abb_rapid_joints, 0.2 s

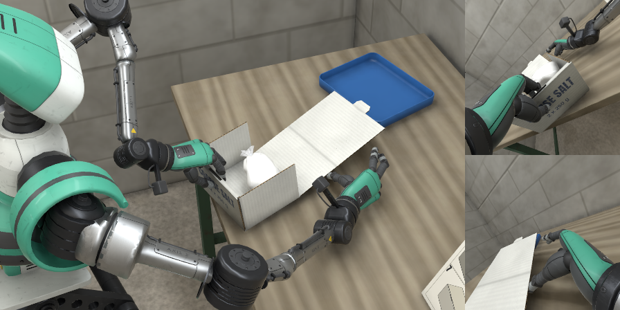R joints 71 41 -89 64 58 23 83, 707 -137 57, 36 89 -28, 91 -27 32, 96, tips 13 -11 123, 24 106 124, 6 106 125, -10 41 66, -21 39 59. L joints 119 12 -121 132 34 -88 123, 405 -33 77, 38 1 -92, -92 15 -37, 5, tips 16 -36 124, 24 -58 126, 3 -54 124, -11 -44 56, -22 -42 51. Torso joints 230. Base. Camera -119 -1173 1253, 34 67 -66, 87 -49 -5
T_ROB_R: MoveAbsJ [71.3,41.1,-89.0,64.5,58.2,23.0,83.3], vmax, fine, tool0;
T_ROB_R: g_MoveTo 96.0;
T_ROB_R: Set_thumb [13.4,-11.5,122.8];
T_ROB_R: Set_index [23.7,106.1,124.2];
T_ROB_R: Set_middle [6.3,106.2,125.5];
T_ROB_R: Set_ring [-9.8,40.6,66.0];
T_ROB_R: Set_little [-21.1,39.4,59.5];
T_ROB_L: MoveAbsJ [118.6,12.4,-120.6,132.3,34.4,-88.1,122.9], vmax, fine, tool0;
T_ROB_L: g_MoveTo 5.0;
T_ROB_L: Set_thumb [16.4,-36.3,123.6];
T_ROB_L: Set_index [24.1,-58.4,125.5];
T_ROB_L: Set_middle [3.0,-54.3,124.4];
T_ROB_L: Set_ring [-10.7,-44.3,56.4];
T_ROB_L: Set_little [-22.4,-41.9,50.9];
Set_torso [230.5];
Set_base [0.0,0.0,0.0];

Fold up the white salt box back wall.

T_ROB_R: MoveAbsJ [76.0,41.2,-95.3,63.5,55.0,26.0,96.2], vmax, fine, tool0;
T_ROB_R: Set_thumb [16.4,-11.9,122.6];
T_ROB_R: Set_index [24.1,106.0,124.6];
T_ROB_R: Set_middle [6.2,106.8,125.1];
T_ROB_R: Set_ring [-9.9,40.7,66.1];
T_ROB_R: Set_little [-20.9,39.4,59.5];
T_ROB_L: MoveAbsJ [117.9,12.5,-121.7,132.1,33.2,-87.4,123.8], vmax, fine, tool0;
T_ROB_L: g_MoveTo 0.0;
T_ROB_L: Set_thumb [18.1,-63.7,110.9];
T_ROB_L: Set_index [20.5,-43.7,119.3];
T_ROB_L: Set_middle [4.7,-41.6,117.5];
T_ROB_L: Set_ring [-10.7,-43.4,55.9];
T_ROB_L: Set_little [-21.9,-41.5,51.5];
